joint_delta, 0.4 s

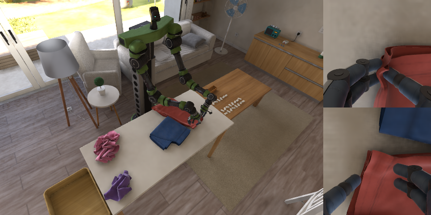R joints -13 19 87 10 -66 169, 636 -85 840, 1 7 -100, -91 -41 -4, 46, tips 0 -32 145, 12 31 147, -12 31 146. L joints -7 30 67 41 -95 94, 635 64 817, 0 0 -100, -12 -99 0, 0, tips 0 16 143, 12 -2 146, -12 0 146. Torso joints 599. Base. Camera 1020 -1048 2140, -42 51 -75, 73 68 5

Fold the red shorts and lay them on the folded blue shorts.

R498505457502538495499t500500501i500500500m500500501 Lt500471484i500523486m500524484 B500500500
